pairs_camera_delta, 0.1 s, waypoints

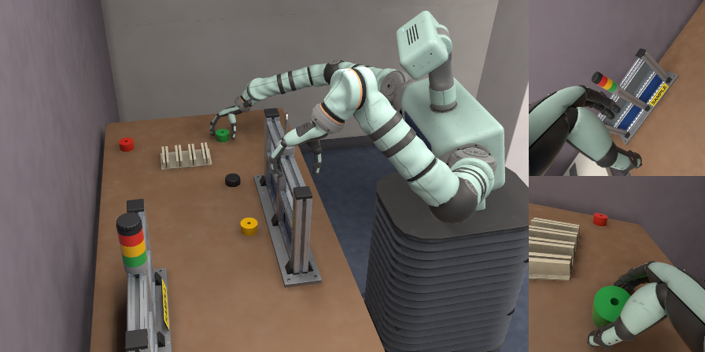R -150 -150 2147, -17 98 12, -94 -19 28, 66, tips 13 0 105, 17 79 105, 3 79 106. L 65 -12 1187, 1 85 53, 100 -3 3, 59, tips 10 -4 104, 18 -76 105, 4 -75 105. Base. Camera 1142, 0 -81 -58

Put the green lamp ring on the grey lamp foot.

R: position x=+0 y=+1 z=+0 rotation rx=+0.0 ry=+0.1 rz=+0.1 grip=-20 thumb thumb_x=+0 thumb_y=+11 thumb_z=+0 index index_x=+0 index_y=-11 index_z=+0 middle middle_x=+0 middle_y=-11 middle_z=+0 | L: position x=+0 y=+1 z=+0 rotation rx=+0.2 ry=+0.2 rz=-0.2 grip=-1 thumb thumb_x=+0 thumb_y=+1 thumb_z=+0 index index_x=+0 index_y=+1 index_z=+0 middle middle_x=+0 middle_y=+0 middle_z=+0 | base forward=+0 left=+0 turn_left=+0.0
